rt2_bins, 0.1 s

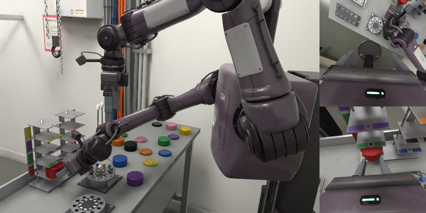R 647 -176 872, 70 -31 -64, -40 -92 0, 40. L 442 -31 1171, 0 0 -100, 0 -100 0, 110. Base. Camera 312 738 1424, -1 -96 -29, -100 -1 6

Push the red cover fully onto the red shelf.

0 133 126 129 128 128 128 163 128 128 128 128 128 128 0 128 128 128
